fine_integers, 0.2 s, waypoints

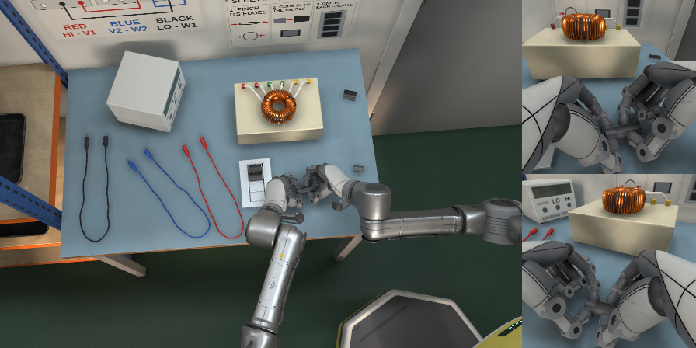R 654 53 11, 20 54 -82, 94 -35 0, 5, tips 17 35 123, 18 66 124, 7 47 78, -11 43 70. L 661 75 8, -18 -56 -81, -94 33 -1, 5, tips 17 -36 122, 18 -66 124, 7 -48 68, -11 -47 60. Base. Camera 394 354 1382, 26 -15 -95, -56 -83 -2
65405,5291,1118,-22254,-15453,-6986,514,1705,3483,12258,1839,6561,12374,701,4673,7837,-1079,4331,7039,66137,7540,835,14994,-21163,5031,470,1729,-3602,12202,1840,-6561,12353,718,-4823,6774,-1069,-4688,6027,0,0,0

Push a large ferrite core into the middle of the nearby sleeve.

65426,5341,1048,-22250,-15455,-6989,279,1725,3695,12231,1841,6444,12359,695,4687,7864,-1080,4329,6960,66140,7527,850,14993,-21168,5028,555,1736,-3593,12154,1851,-6597,12336,719,-4795,6786,-1068,-4696,6029,-1,-4,1
